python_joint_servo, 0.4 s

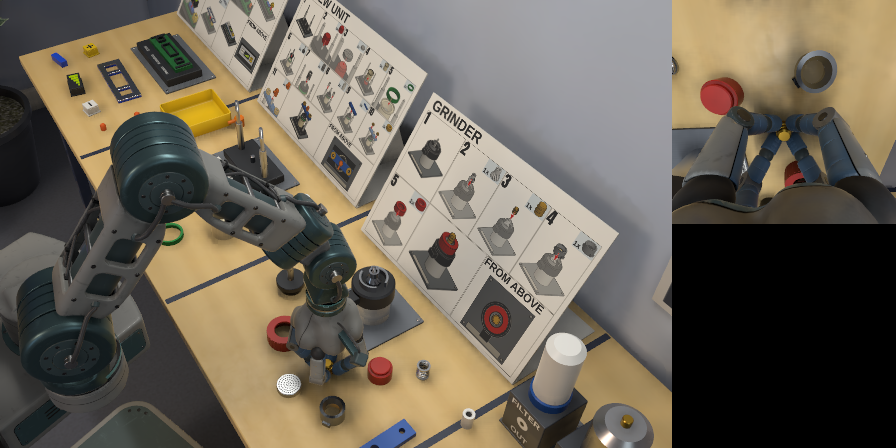R joints 106 -75 28 117 0 35 -145, 311 -338 820, 0 0 -100, -41 91 0, 15, tips 0 -17 155, 17 0 156, 0 17 156, -17 0 156. Torso joints 568. Base. Camera -221 -796 1845, 54 45 -71, 64 -77 0
arm.servo_j([1.857, -1.317, 0.483, 2.047, 0.001, 0.611, -2.529])
arm.gripper.move(0.015)
arm.move_thumb(0.000, -0.017, 0.155)
arm.move_index(0.017, 0.000, 0.156)
arm.move_middle(0.000, 0.017, 0.156)
arm.move_ring(-0.017, 0.000, 0.156)
torso.move(0.568)
base.move(0.000, 0.000, 0.000)

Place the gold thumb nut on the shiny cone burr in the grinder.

arm.servo_j([1.843, -1.309, 0.387, 2.039, 0.001, 0.714, -2.532])
arm.gripper.move(0.000)
arm.move_thumb(0.000, -0.006, 0.149)
arm.move_index(-0.004, 0.000, 0.144)
arm.move_middle(0.000, -0.002, 0.145)
arm.move_ring(0.003, 0.000, 0.144)
